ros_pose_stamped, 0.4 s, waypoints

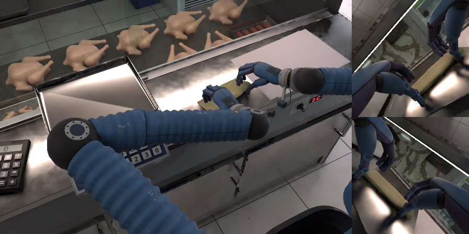R 688 -142 32, 44 26 -86, 78 35 51, 30, tips 15 19 145, 23 64 142, 6 64 142, -11 64 137. L 653 -4 33, 51 0 -86, -86 -8 -51, 55, tips 15 -6 144, 23 -77 142, 6 -77 142, -10 -76 138. Camera 46 425 898, 57 -26 -78, -44 -90 -2
right_pose: {position: {x: 0.6882, y: -0.1420, z: 0.0322}, orientation: {x: 0.517, y: 0.814, z: 0.236, w: 0.121}}
right_gripper: {position: 0.0305}
right_thumb: {thumb_x: 0.0146, thumb_y: 0.0187, thumb_z: 0.1447}
right_index: {index_x: 0.0231, index_y: 0.0644, index_z: 0.1421}
right_middle: {middle_x: 0.0061, middle_y: 0.0640, middle_z: 0.1421}
right_ring: {ring_x: -0.0109, ring_y: 0.0643, ring_z: 0.1374}
left_pose: {position: {x: 0.6529, y: -0.0043, z: 0.0330}, orientation: {x: -0.709, y: 0.653, z: -0.198, w: 0.178}}
left_gripper: {position: 0.0552}
left_thumb: {thumb_x: 0.0146, thumb_y: -0.0064, thumb_z: 0.1437}
left_index: {index_x: 0.0228, index_y: -0.0766, index_z: 0.1419}
left_middle: {middle_x: 0.0064, middle_y: -0.0765, middle_z: 0.1424}
left_ring: {ring_x: -0.0105, ring_y: -0.0760, ring_z: 0.1376}

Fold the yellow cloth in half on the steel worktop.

right_pose: {position: {x: 0.6696, y: -0.1729, z: 0.0800}, orientation: {x: 0.545, y: 0.817, z: 0.171, w: 0.075}}
right_gripper: {position: 0.0301}
right_thumb: {thumb_x: 0.0144, thumb_y: 0.0181, thumb_z: 0.1447}
right_index: {index_x: 0.0230, index_y: 0.0639, index_z: 0.1423}
right_middle: {middle_x: 0.0061, middle_y: 0.0647, middle_z: 0.1421}
right_ring: {ring_x: -0.0110, ring_y: 0.0644, ring_z: 0.1374}
left_pose: {position: {x: 0.6459, y: -0.0175, z: 0.0770}, orientation: {x: -0.707, y: 0.680, z: -0.157, w: 0.118}}
left_gripper: {position: 0.0553}
left_thumb: {thumb_x: 0.0157, thumb_y: -0.0060, thumb_z: 0.1436}
left_index: {index_x: 0.0226, index_y: -0.0771, index_z: 0.1418}
left_middle: {middle_x: 0.0063, middle_y: -0.0770, middle_z: 0.1426}
left_ring: {ring_x: -0.0106, ring_y: -0.0769, ring_z: 0.1377}
